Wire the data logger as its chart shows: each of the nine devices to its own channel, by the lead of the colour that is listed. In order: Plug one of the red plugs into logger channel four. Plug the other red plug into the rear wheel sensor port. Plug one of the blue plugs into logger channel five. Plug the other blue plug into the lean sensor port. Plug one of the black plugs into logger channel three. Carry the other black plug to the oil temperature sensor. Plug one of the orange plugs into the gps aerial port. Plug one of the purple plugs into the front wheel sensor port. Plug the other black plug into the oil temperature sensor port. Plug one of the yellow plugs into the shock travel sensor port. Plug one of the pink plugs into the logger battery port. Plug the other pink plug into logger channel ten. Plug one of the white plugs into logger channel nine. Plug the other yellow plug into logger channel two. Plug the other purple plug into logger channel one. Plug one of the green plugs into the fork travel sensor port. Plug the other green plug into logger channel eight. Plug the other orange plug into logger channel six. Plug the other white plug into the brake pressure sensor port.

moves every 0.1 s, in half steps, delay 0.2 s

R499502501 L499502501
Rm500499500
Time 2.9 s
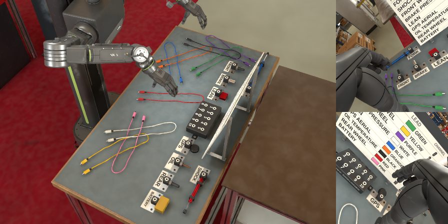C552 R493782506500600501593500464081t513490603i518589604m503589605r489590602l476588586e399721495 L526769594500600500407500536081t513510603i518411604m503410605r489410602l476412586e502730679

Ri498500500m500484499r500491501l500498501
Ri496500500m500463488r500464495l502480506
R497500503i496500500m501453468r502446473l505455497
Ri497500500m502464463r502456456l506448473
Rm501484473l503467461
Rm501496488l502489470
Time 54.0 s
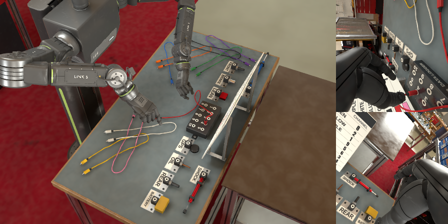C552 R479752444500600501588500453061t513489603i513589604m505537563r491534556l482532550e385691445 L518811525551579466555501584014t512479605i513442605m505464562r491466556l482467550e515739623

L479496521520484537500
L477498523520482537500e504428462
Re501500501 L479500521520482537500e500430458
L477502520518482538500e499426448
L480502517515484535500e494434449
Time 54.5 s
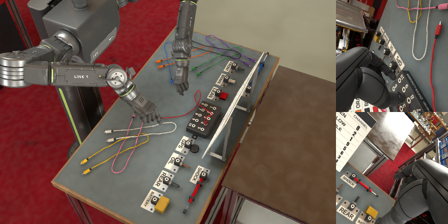C552 R479752444500600501588500453061t513489603i513589604m505537563r491534556l482532550e385690445 L512811530530594485544501590014t512479605i513442605m505464562r491466556l482467550e516725616

L482500516514484534500
L482504516513482535500
L477504520513482538500
L476506524511484540500e498570558
R499500504 L476506524510484541500
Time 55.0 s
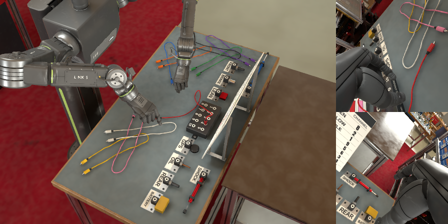C552 R479752444500600501588500453061t513489603i513589604m505537563r491534556l482532550e385691445 L509811533508600497533500594014t512479605i513442605m505464562r491466556l482467550e516720613

L479506524510484541500
L480508523508482540500
L480510523507482541500
L476512524506482540500
L477512525506484540500
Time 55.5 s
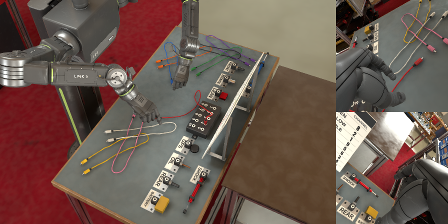C552 R479752444500600501588500453061t513489603i513589604m505537563r491534556l482532550e385691445 L503813539475597505519500598014t512479605i513442605m505464562r491466556l482467550e515734624

L477512525504486538500
L477512523503486534500
L477514520501488527500
L477514514501492521500
L480514511500494514500
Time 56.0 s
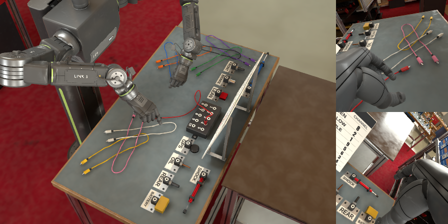C552 R479752444500600501588500453061t513489603i513589604m505537563r491534556l482532550e385691445 L497815544448585504508500600014t512479605i513442605m505464562r491466556l482467550e512742629

L487510507
hold
L496504501
hold
hold
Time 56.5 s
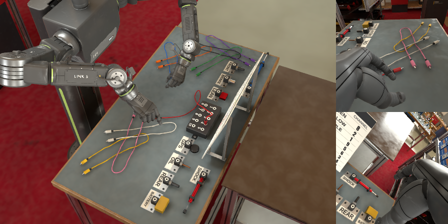C552 R479752444500600501588500453061t513489603i513589604m505537563r491534556l482532550e385690445 L494816546441581502504501600014t512479605i513442605m505464562r491466556l482467550e512744631

hold
B502493500
B507480500
B513467500
B516457499
B517453499
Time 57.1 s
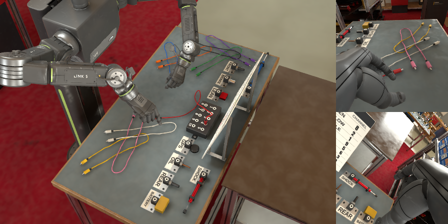C552 R479751441500600500588500453061t513489603i513589604m505537563r491534556l482532550e384691437 L493817541441581501504502600014t512479605i513442605m505464562r491466556l482467550e511744622

B516456500
L499500507500500500500 B513465500
B507479500
hold
hold
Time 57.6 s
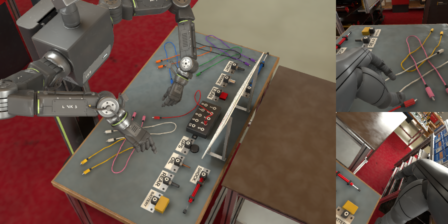C552 R475752415500600501588500453061t513489603i513589604m505537563r491534556l482532550e381691417 L490817516441581503504500600014t512479605i513442605m505464562r491466556l482467550e508744602

hold
hold
hold
hold
hold
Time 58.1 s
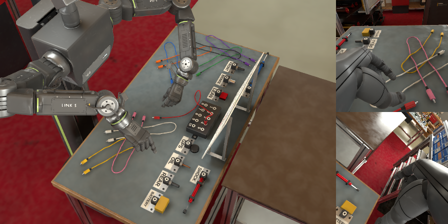C552 R475751415500600500588500453061t513489603i513589604m505537563r491534556l482532550e381691415 L490817516441581502504501600014t512479605i513442605m505464562r491466556l482467550e508744600

hold
hold
hold
hold
L499510499
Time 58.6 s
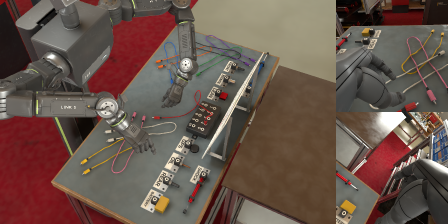C552 R475751415500600501588500453061t513489603i513589604m505537563r491534556l482532550e381690415 L490817516441581502504500600014t512479605i513442605m505464562r491466556l482467550e508744600

L500518500
L503532503
L506544506
L506556506
L503562506
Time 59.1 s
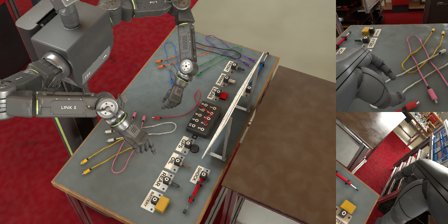C552 R475752415500600501588500453061t513489603i513589604m505537563r491534556l482532550e381690415 L490819516441581502504500600014t512479605i513442605m505464562r491466556l482467550e508746600

L499562504
L496556504e497526486
L494546503
L493534501
L494520500
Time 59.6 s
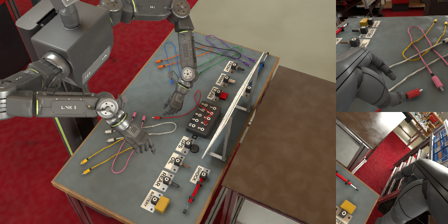C552 R475752415500600501588500453061t513489603i513589604m505537563r491534556l482532550e381690415 L491831516441581502504500600014t512479605i513442605m505464562r491466556l482467550e507754597

L496510501
hold
hold
L496504501
L492506500
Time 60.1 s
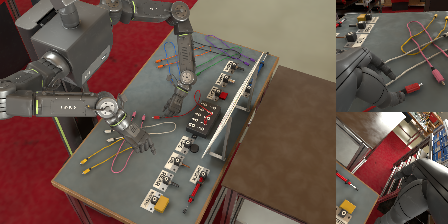C552 R475752415500600501588500453061t513489603i513589604m505537563r491534556l482532550e381690415 L490836517441581502504500600014t512479605i513442605m505464562r491466556l482467550e506756596

L486510500
L479514501
L475518500
L472522500
L475524500
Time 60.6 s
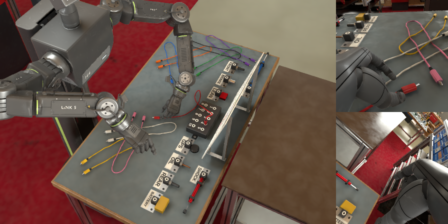C552 R475752415500600501588500453061t513489603i513589604m505537563r491534556l482532550e381690415 L487838517441581502504500600014t512479605i513442605m505464562r491466556l482467550e506758596

L480522500
L486520500
L489518500
L494514500
L496510501
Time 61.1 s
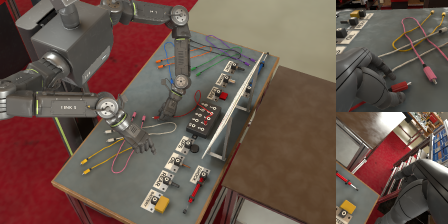C552 R475752415500600501588500453061t513489603i513589604m505537563r491534556l482532550e381690415 L483842516441581502504500600014t512479605i513442605m505464562r491466556l482467550e505761595

L497508500
hold
Lt499500499
hold
L497506503500500500500t498499499i499500500
Lt498497500i499502500
Lt499496500i500504500
Li500504500
Lt499496500i500505500
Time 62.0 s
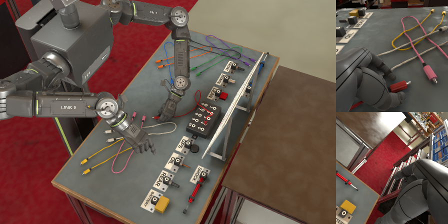C552 R475752415500600501588500453061t513489603i513589604m505537563r491534556l482532550e381690415 L483843516441581502504500600013t513479604i513443605m505464562r491466556l482467550e505761594

Lt499496500i500505500
Li500506500
Lt499496500i500507499
Lt499496500i500508499
Lt500496500i501508499
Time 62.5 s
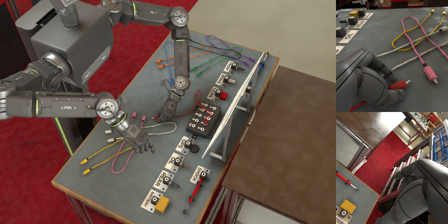C552 R475752414500600501588500453061t513489603i513589604m505537563r491534556l482532550e381690415 L483843516441581502504501600007t513474604i513445606m505464562r491466556l482467550e505761594

Lt499499500i500502500
Lt500496499i501505498r500500499
L497506503t500493498i501508497m500500497r500500497l500500498
Ll501500498
L497504503t499492498i501509498
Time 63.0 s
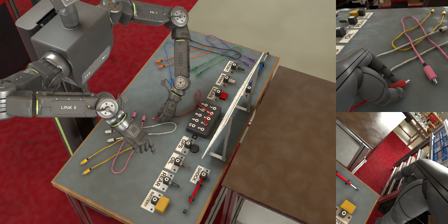C552 R475752414500600501588500453061t513489603i513589604m505537563r491534556l482532550e381690415 L483843516441581502504500600002t514472605i513450605m505464562r491466555l482467549e505761594

Lm500500497r500500498l501499498
L497502503
hold
L499498501m500500497r500500498l500500498
L499494501
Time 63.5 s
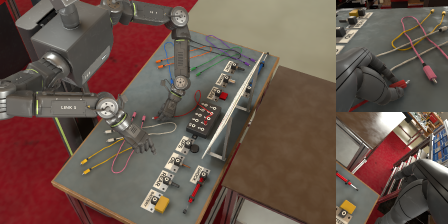C552 R475752414500600501588500453061t513489603i513589604m505537563r491534556l482532550e381690415 L483843516441581502504500600002t513472605i513451606m505463557r491466552l483467546e505761594

L499486501t500493498i501507498r500499498
L499480501t501495498i501505498l500499499
L499472501m500500501r500499500l500499500e510472504
L499470501l500500501
L499478501m500500502r500500501
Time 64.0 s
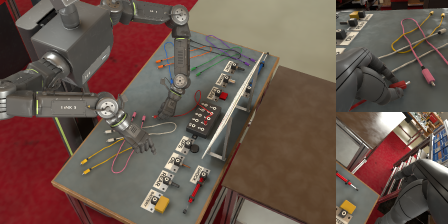C552 R475752415500600501588500453061t513489603i513589604m505537563r491534556l482532550e381690415 L482839516441581502504500600002t513472604i513451606m506463555r491465549l482466544e506758595

hold
hold
hold
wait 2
L499496501
L499488499500502497500
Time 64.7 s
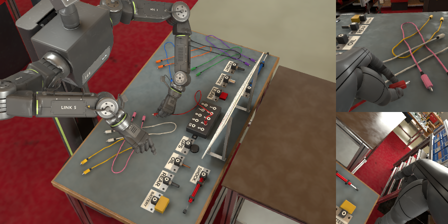C552 R475752415500600501588500453061t513489603i513589604m505537563r491534556l482532550e381691415 L482836516441581502504500600002t513472604i513451606m506463557r491465550l482466546e507756596

L500478492500504494500
L501470482499506487500
L501466470499510482500
L501466462497512475500
L500470452497516469500
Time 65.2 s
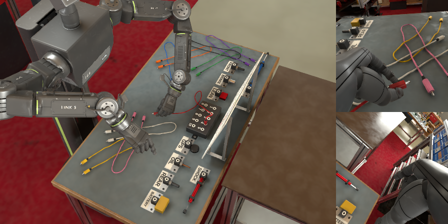C552 R475752415500600501588500453061t513489603i513589604m505537563r491534556l482532550e381691415 L483831513447585504508500600002t513472604i513451606m506463557r491465550l482466546e509751594

L497472443496518465500
L496474439493518462500
L497476438492518460500e516426405
L496480436492520460500e507420394
L494482438490520462500t502495499e497422390
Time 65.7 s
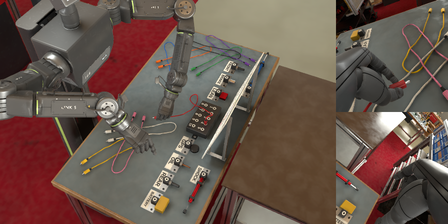C552 R475752414500600501588500453061t513489603i513589604m505537563r491534556l482532550e381691415 L484825501471596506520500598002t513472604i513451606m506463557r491465550l482466546e514738577

L493484442489522463500
L494484443489520463500
L497486441486518463500
L500490441485518462500
L502492439482518462500
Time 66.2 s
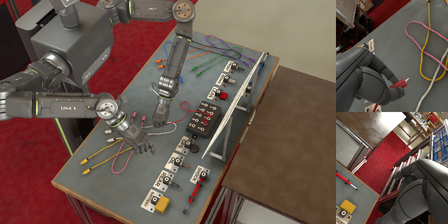C552 R475752414500600501588500453061t513489603i513589604m505537563r491534556l482532550e381690415 L484822487499600501535500593002t515472604i513451606m506463557r491465550l482466546e513733564

L500494438482518462500t499493498
L499496439480518463500i501506498m500500499
L499496442479520465500t499492498i501507498r500499499l500499499
L500498443479520465500m500499498r500499498
L502502445479520465500
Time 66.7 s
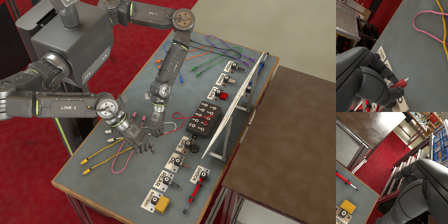C552 R475752414500600501588500453061t513489603i513589604m505537563r491534556l482532550e381690415 L484820474523596488547500588002t514472604i514451605m506463556r491465550l482466546e512740560

L503502443477520466500l500500499
L504502442476520467500m500500499
L506504441476520467500
L504506439475518469500
L507510439475518469500
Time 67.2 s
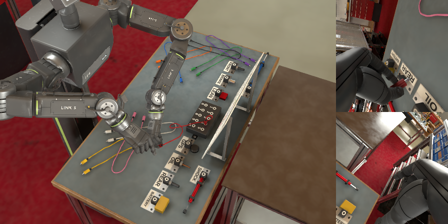C552 R475752414500600501588500453061t513489603i513589604m505537563r491534556l482532550e381690415 L486819459544583465561500579002t514471604i513451606m506462554r492465549l482466544e509750553

L507512439473520470500
L511516438470520470500
L514522438470520470500
L516528439472518474500
L516534445476516479500
